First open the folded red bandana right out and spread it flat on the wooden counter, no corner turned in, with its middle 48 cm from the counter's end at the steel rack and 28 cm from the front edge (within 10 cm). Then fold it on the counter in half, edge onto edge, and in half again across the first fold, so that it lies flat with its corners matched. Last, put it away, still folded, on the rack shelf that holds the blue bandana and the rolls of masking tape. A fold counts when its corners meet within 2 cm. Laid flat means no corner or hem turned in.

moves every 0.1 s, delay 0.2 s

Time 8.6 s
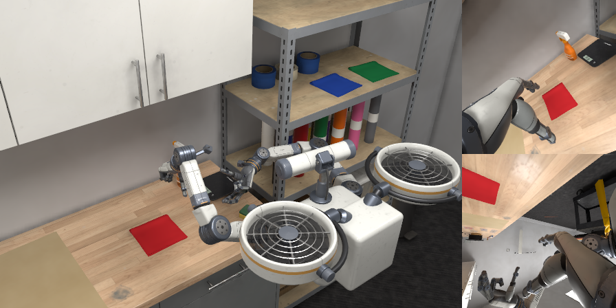C534 R490787636415467459513562423096t515488623i524605624m506606625r490540566l478539560e590790697 L449772612500600500559500419096t515512623i524395624m506394625r490460566l478461560e486769549

R483482524454523478500
R486486525456522479500
R489492526457521480500
R493499525458521480500
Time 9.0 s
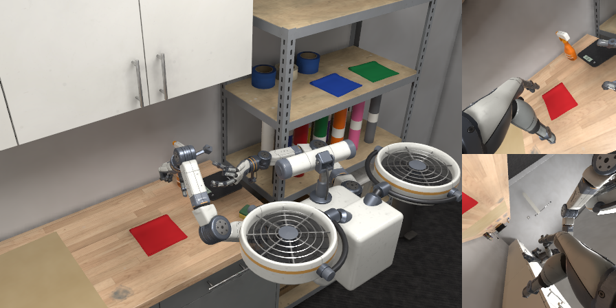C534 R482781648401491509491495400096t515488623i524605624m506606625r490540566l478539560e591790697 L449772612500600500559500419096t515512623i524395624m506394625r490460566l478461560e486769549

R497506524459521480500
R501512521461521480500
R506518519461521480500e500495499
R511522515464521481500e501493499
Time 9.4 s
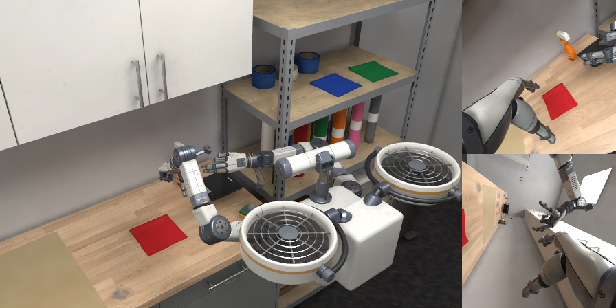C534 R481785659412535532454448428096t515488623i524605624m506606625r490540566l478539560e591789697 L449772612500600500559500419096t515512623i524395624m506394625r490460566l478461560e486769549

R515524514466522481500e500495499
R518525510469521481500e499496499
R521526507472521482500e498495498
R523525505476521483500e498495498
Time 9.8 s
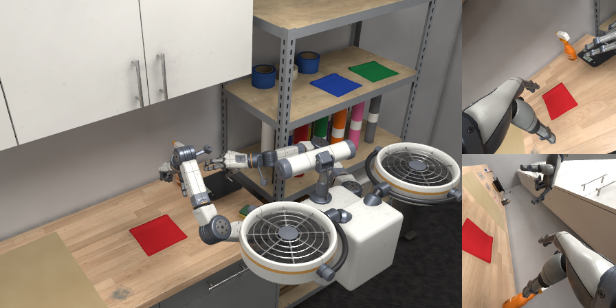C534 R488797665438573527422441479096t515488623i524605624m506606625r490540566l478539560e591787697 L449772612500600500559500419096t515512623i524395624m506394625r490460566l478461560e486769549

R525524503479520484500e499494498
R527522502482520484500e498495498
R529520502485519485500
R528517500488517486500
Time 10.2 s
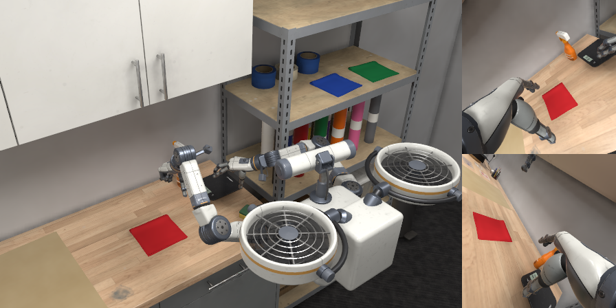C534 R500808666465592515410462522096t515488623i524605624m506606625r490540566l478539560e591785696 L449772612500600500559500419096t515512623i524395624m506394625r490460566l478461560e486769549

R526514501490517487500
R525512500492515488500
R523510500493513490500
R520507501495511491500
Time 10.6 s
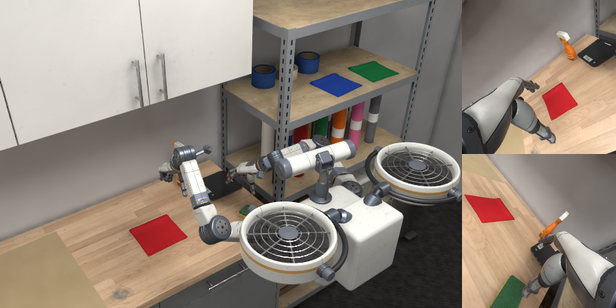C534 R512815665486599505414485548096t515488623i524605624m506606625r490540566l478539560e591784696 L449772612500600500559500419096t515512623i524395624m506394625r490460566l478461560e486769549

R517506500497510492500
R514504500498507494500
R511503500498505495500
R507502500499504497500
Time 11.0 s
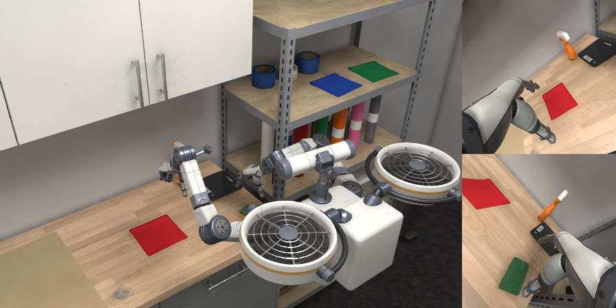C534 R521818665497600501421497561096t515488623i524605624m506606625r490540566l478539560e591783696 L449772612500600500559500419096t515512623i524395624m506394625r490460566l478461560e486769549

R503501500
hold
hold
hold
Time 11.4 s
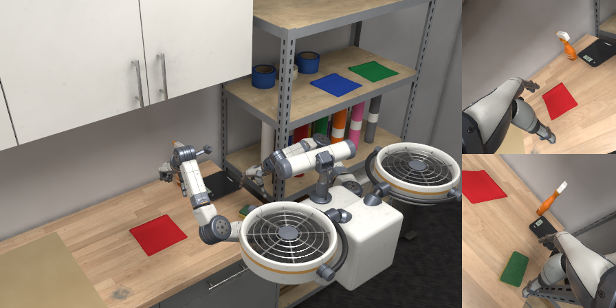C534 R523818666500600500423500564096t515488623i524605624m506606625r490540566l478539560e591782696 L449772612500600500559500419096t515512623i524395624m506394625r490460566l478461560e486769549

hold
L499501499
L496502497500499500500
L493504494501497500500
L491506492502497499500e501505494
L489509490502496499500e502505492
L487511488502495499500e502507491
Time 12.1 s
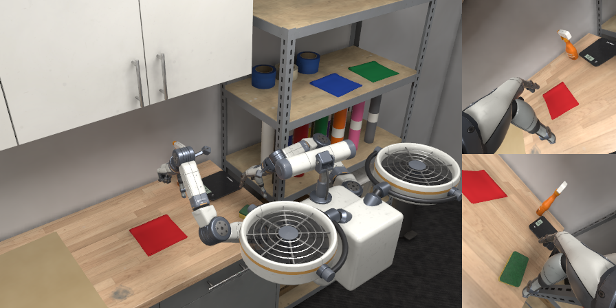C534 R523818666500600500423500564096t515488623i524605624m506606625r490540566l478539560e591783696 L447774611500600501561501421096t515512623i524395624m506394625r490460566l478461560e486771548

L485514487502495499500e500510492
L483517487502495499500e500513491
L482520487502495498500e499513492
L483522488502495498500e499515492
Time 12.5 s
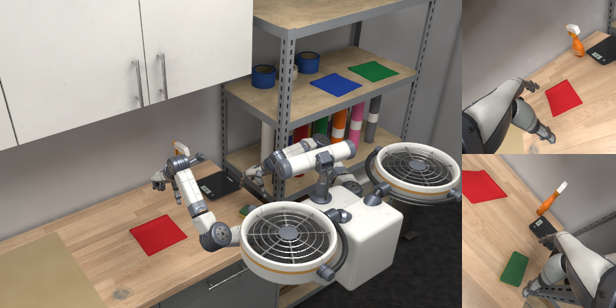C534 R523818666500600500423500564096t515488623i524605624m506606625r490540566l478539560e591783696 L441779605502600504566502425096t515512623i524395624m506394625r490460566l478461560e487775544

L483526489502496498500e499516493
L483530492502497497500e498517495
L483532495502497497500e496520497
L485532499502498498500e496519498
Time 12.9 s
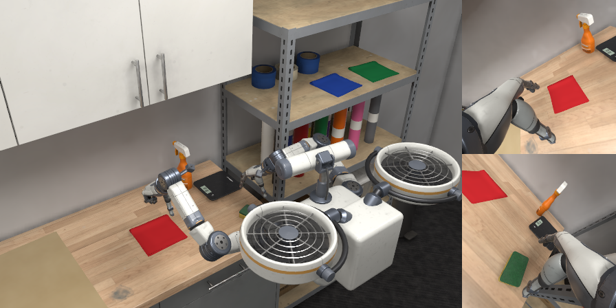C534 R523818665500600500423500564096t515488623i524605624m506606625r490540566l478539560e591783696 L434790600505600508571502429096t515512623i524395624m506394625r490460566l478461560e486782541

L488534504501499498500e494519501
L490533509500500498500e494519504
L491534514500502498500e493518506
L493532516500503498500e493516507
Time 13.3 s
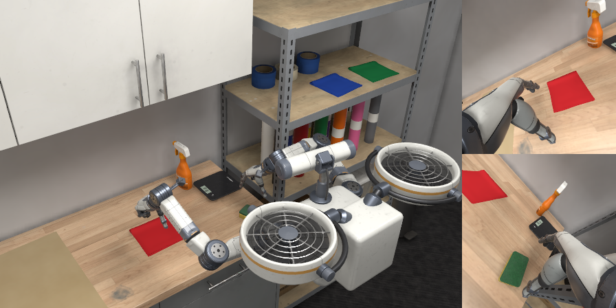C534 R523818665500600500423500564096t515488623i524605624m506606625r490540566l478539560e591782696 L428804601509599510573501431096t515512623i524395624m506394625r490460566l478461560e484791541

L495530520500504499500
L498527524499505501500e493514511
Re499503499 L499525526499505501500e493511512
L500521526499505502500e492507512
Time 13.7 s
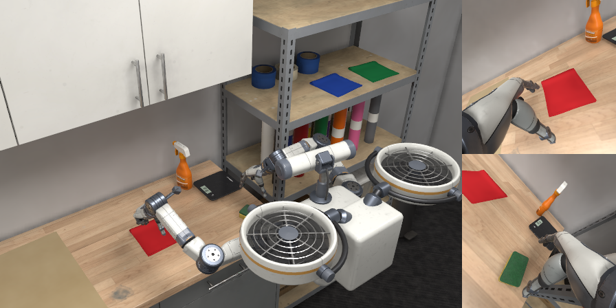C534 R523818665500600500423500564096t515488623i524605624m506606625r490540566l478539560e591782696 L425818609512599509569499427096t515512623i524395624m506394625r490460566l478461560e481798546

Re500502500 L501518529499506503500e492505514
L503516528498507503500e492503514
L503513524498506503500e493503513
L503510522498506503500e494501512
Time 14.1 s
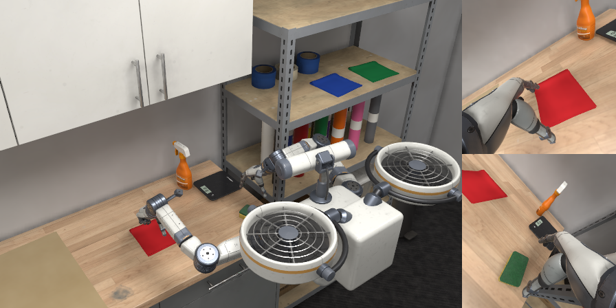C534 R523818666500600500423500564096t515488623i524605624m506606625r490540566l478539560e591783696 L426827620509599506562499422096t515512623i524395624m506394625r490460566l478461560e477800552

L503507520498505504500e495498510
L503506518498505504500e496499509
L503505514498504503500e496499508
L502503512499503503500e497498506
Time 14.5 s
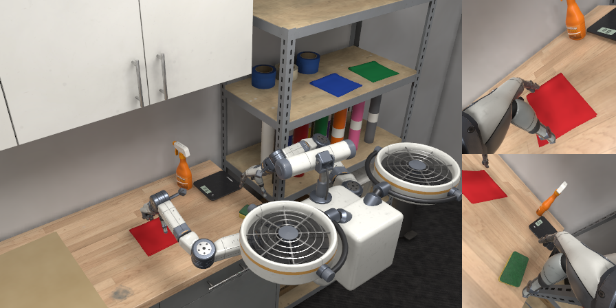C534 R523818666500600500423500564096t515488623i524605624m506606625r490540566l478539560e591783696 L427831630504600502555500417096t515512623i524395624m506394625r490460566l478461560e475800557

L502501509499502502500e498498505
L501501506499502501500e499499503
L500501503500501501500
hold
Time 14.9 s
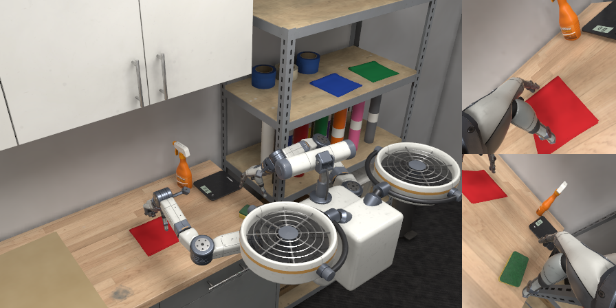C534 R523818666500600500423500564096t515488623i524605624m506606625r490540566l478539560e591783696 L427832634501600500551500414096t515512623i524395624m506394625r490460566l478461560e474800559

hold
L499507500500501500500
L498516501
L496526501500502500500
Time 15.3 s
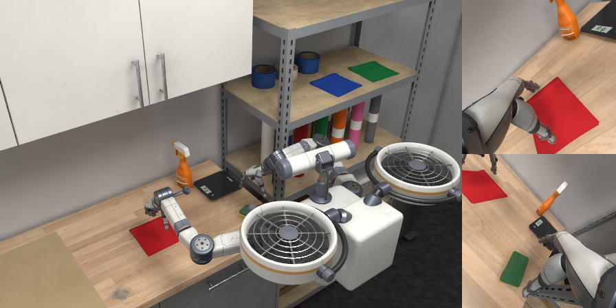C534 R523818666500600500423500564096t515488623i524605624m506606625r490540566l478539560e591783696 L427832635500600500551500414096t515512623i524395624m506394625r490460566l478461560e475800559

L496530501500503500500
L496528501500503500500
L497520501500502500500
L499510501
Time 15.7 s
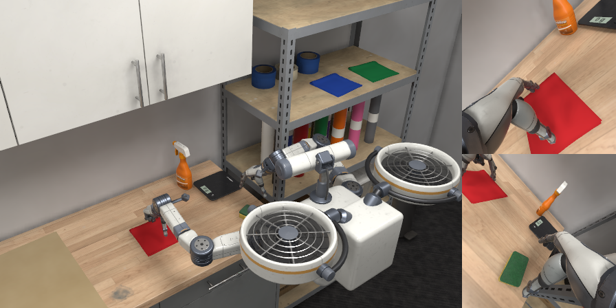C534 R523818665500600500423500564096t515488623i524605624m506606625r490540566l478539560e591783696 L426843635500600500548500412096t515512623i524395624m506394625r490460566l478461560e475802559

L500503500
hold
hold
hold
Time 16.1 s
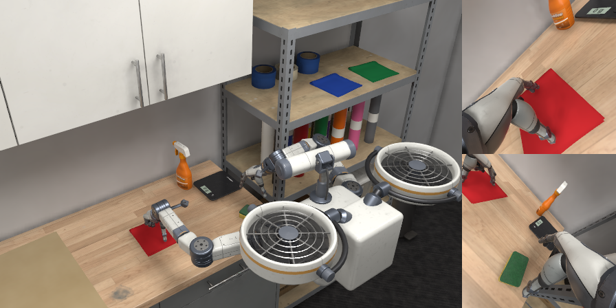C534 R523818666500600500423500564096t515488623i524605624m506606625r490540566l478539560e591783696 L425847635500600500546500411096t515512623i524395624m506394625r490460566l478461560e475803560

L500501500
L500502500
L500503500
L500503500
L500503500
L500502500
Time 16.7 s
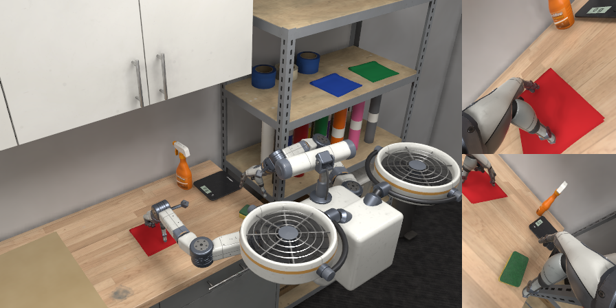C534 R523818666500600500423500564096t515488623i524605624m506606625r490540566l478539560e591783696 L425848635500600500546500411096t515512623i524395624m506394625r490460566l478461560e475803560

L500502500
L500503500
L500503500
L501502501500498500500
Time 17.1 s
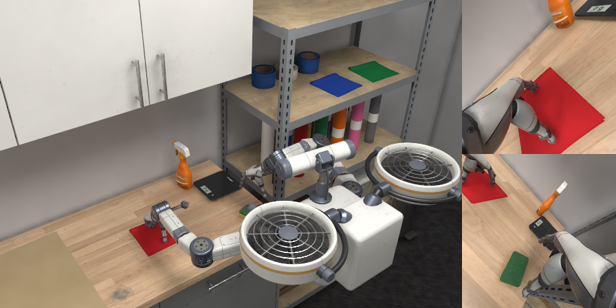C534 R523818666500600500423500564096t515488623i524605624m506606625r490540566l478539560e591783696 L425849635500600500546500411096t515512623i524395624m506394625r490460566l478461560e475803559

L504502502500495500500
L508502503500490500500
L512503504500485500500
L513503504500482500500
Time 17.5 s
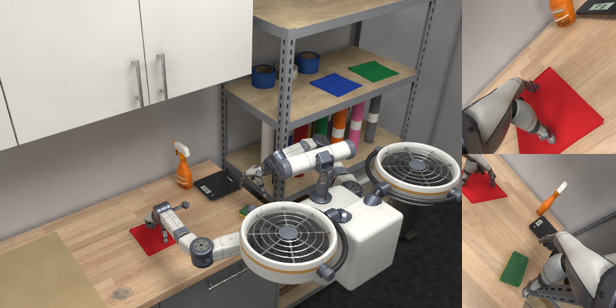C534 R523818666500600500423500564096t515488623i524605624m506606625r490540566l478539560e591783696 L426850636500600500551500414096t515512623i524395624m506394625r490460566l478461560e475803559

L514503504499482499500m501501500
L514503505499482499500
L514503505499482499500
L514503505499482499500t501500500m500502501
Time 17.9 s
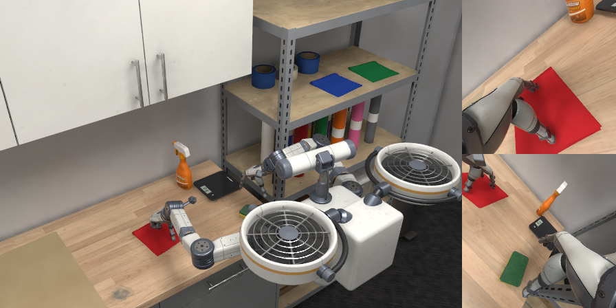C534 R523818665500600500423500564096t515488623i524605624m506606625r490540566l478539560e591783696 L432850638500600500572500430096t514512623i524395624m506392625r490460566l478461560e475803558

L514503505499482499500
L514503505499481499500
L514503505499481499500m500503501
L514503505499482499500t501500500m500504501
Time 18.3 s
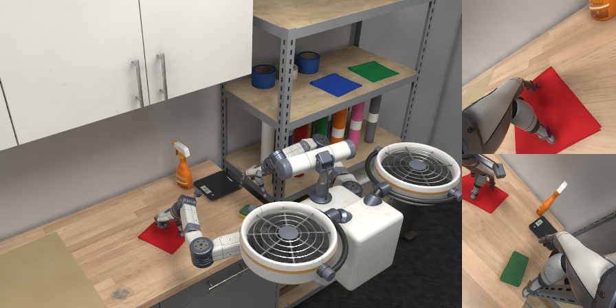C534 R523818665500600500423500564096t515488623i524605624m506606625r490540566l478539560e591783696 L438850640499600500588501452096t515512623i524395624m507392625r490460566l478461560e474804562

L515503505499482499500
L515504504499482499500m500504501
L514504504499482499500
L514503505499481499500
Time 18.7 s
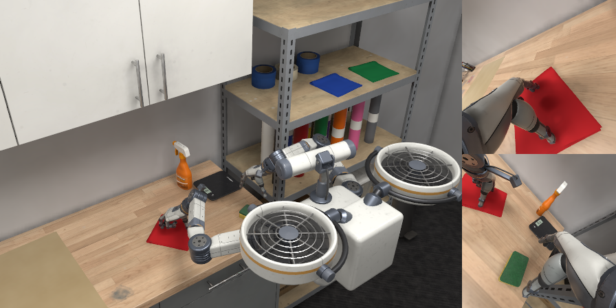C534 R523818665500600500423500564096t515488623i524605624m506606625r490540566l478539560e591783696 L444850643499600500598501478096t515512623i524395624m507393625r490460566l478461560e473806569

L515503505499481498500t502500500m499504501
L515504505499481498500
L514504505499482499500m499504501
L514503505499482499500
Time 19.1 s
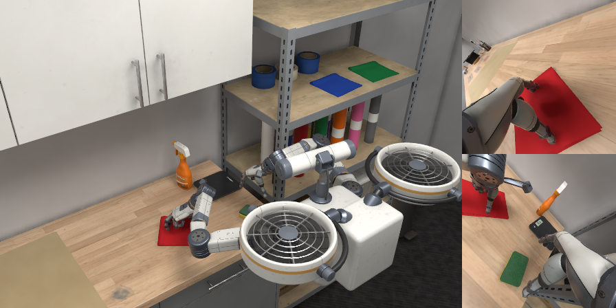C534 R523818666500600500423500564096t515488623i524605624m506606625r490540566l478539560e591783696 L449850645499600501600501506096t515512623i524395624m507393625r490460566l478461560e472809579

L515503505499482498500
L515504505499482498500t500499500
L515504505499482498500
L513503504500484498500
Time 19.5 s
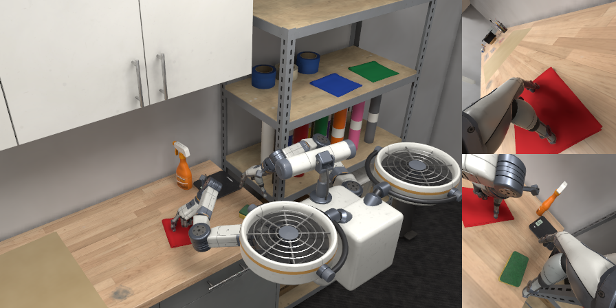C534 R523818665500600500423500564096t515488623i524605624m506606625r490540566l478539560e591783696 L455850647499600500594501533096t516512623i524395624m506393625r490460566l478461560e473810589

L510503503500487498500t500500499m500505501
L507503501499491498500t500501499
Lt500503498m499505501
Lt500504498
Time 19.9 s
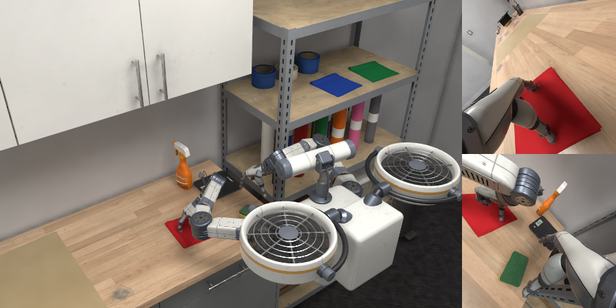C534 R523818665500600500423500564096t515488623i524605624m506606625r490540566l478539560e591783696 L460850649498600500585501552096t515512622i524395624m507394625r490460566l478461560e473802595

Lt500503499
Lt500499502m499503501
Rt500510501i500486501m500489500 L501498500t500483504i500514501m500512500e499491499
Rt500512501i500485501m500488500 L501487501i500515501e500482499
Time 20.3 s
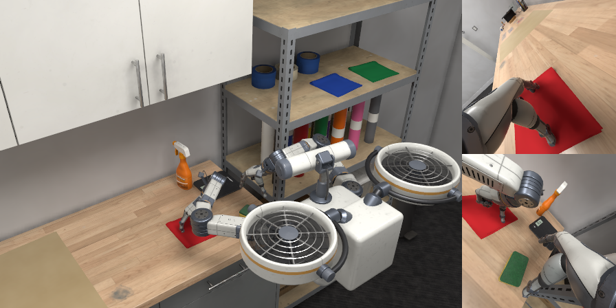C534 R523818665500600500423500564096t515488623i524605624m506606625r490540566l478539560e591783696 L460850649499600499584502554096t515515621i524395624m506394625r490460566l478461560e473801596

R501500500t500513501i500487500m500488500 L503477501501502499500t500488501i500513500m500511500e500478498
R502501501t500512500i500489500m500488500 L508473500500506499500t499490500i500511500m500512500e501476497
R503501501t500513500i500488500m500488500 L509478499500510499500t499488500i500512500m500512500e501478494
R502500501t500512500i500488500m500488500 L508487500500515500500t500488500i500512500m500512500e500482489
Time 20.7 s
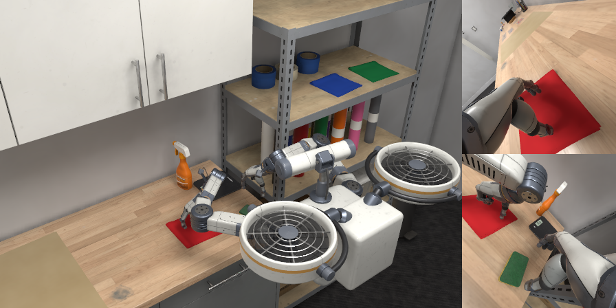C534 R523818666500600500423500564076t515501624i524590625m506594625r490540566l478539560e591783696 L461843649499600500585500552075t515499625i524410625m506407625r490460566l478461560e473792595

R501500501t500512500i500489500m500488500 L506494499500518500500t500489500i500511500m500512500e500482486
R501502501t500511500i500495500m500489500 L506497499499518499500t500490500i500505500m500507500e501483487
R502501501t500503500i500496500m500495500 L507497499500519499500i500504500m500505500e501487486
R502501500t500502500i500498500m500496500 L509498499500519500500t500497500m500503500e500493485
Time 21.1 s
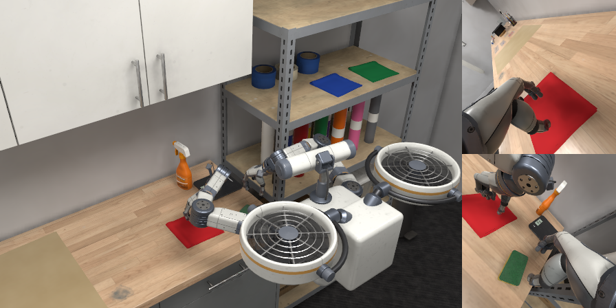C534 R524818666500600500423500564046t515515624i524575625m506578625r490540566l478539560e592784696 L464838649500600500595500531047t515485625i524425626m506423626r490460566l478461560e473785590

R502500500m500499500 L509498499500519500500t501498499i500503499m500503499
R502500501t500507499i500496499m500496499r500500499l501500499 L509498500500518500500t501488497i499508499m500508498r500499498l501500498
R502500501t500502500i500499500m500499500r500499500l501500500 L509498500500518500500t500499500i500501500m500501500r500499500l501500500
R503501501t500507499i500497499m500496499r500500499l500500499 L509498499500519500500i500498501r500500501
